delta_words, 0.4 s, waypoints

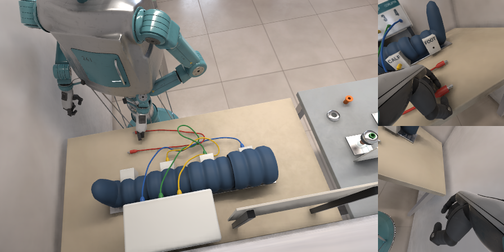R -652 1057 642, 7 99 16, -38 17 -91, 16, tips 17 25 106, 17 69 108, 7 44 74. L -338 1130 521, -30 95 -5, -17 0 99, 16, tips 17 -25 107, 17 -69 108, 6 -44 74. Base. Camera 1928, -6 90 44, 100 7 0

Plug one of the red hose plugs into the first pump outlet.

R right 0 open 1t499500500i500500500m500500500 L right 0 close 8t500495500i500505500m500500500
